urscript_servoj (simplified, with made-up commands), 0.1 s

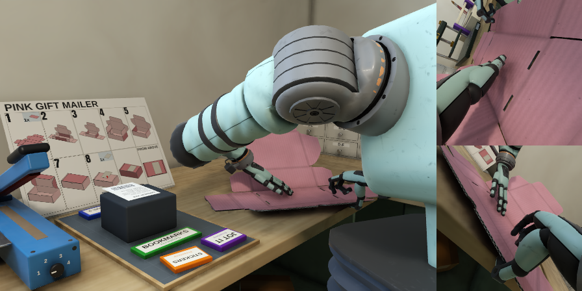R joints 23 44 -49 134 9 -76 74, 423 -102 815, 43 9 -90, 83 35 43, 27, tips 14 12 91, 13 66 91, 5 37 63. L joints 68 32 -55 64 119 -76 -56, 569 56 790, 15 -5 -99, 27 96 -1, 25, tips 47 -87 63, 23 -120 82, 4 -129 85. Torso joints 205. Base. Camera -318 511 1118, 92 -34 -17, -34 -94 1
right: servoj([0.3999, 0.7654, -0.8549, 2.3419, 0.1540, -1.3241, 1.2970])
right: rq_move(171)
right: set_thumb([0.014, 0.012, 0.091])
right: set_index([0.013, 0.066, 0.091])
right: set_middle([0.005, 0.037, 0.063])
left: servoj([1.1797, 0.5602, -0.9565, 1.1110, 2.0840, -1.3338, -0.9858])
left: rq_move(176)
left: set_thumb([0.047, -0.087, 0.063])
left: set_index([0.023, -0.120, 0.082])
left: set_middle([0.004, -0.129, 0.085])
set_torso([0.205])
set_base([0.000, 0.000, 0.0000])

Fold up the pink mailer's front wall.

right: servoj([0.4437, 0.7403, -0.8291, 2.3545, 0.2605, -1.4065, 1.2806])
right: rq_move(175)
right: set_thumb([0.014, 0.013, 0.091])
right: set_index([0.013, 0.065, 0.091])
left: servoj([1.1901, 0.5510, -0.9854, 1.1020, 2.0441, -1.3336, -0.9667])
left: rq_move(222)
left: set_index([0.025, -0.116, 0.086])
left: set_middle([0.005, -0.113, 0.099])
set_base([0.000, 0.000, 0.0001])
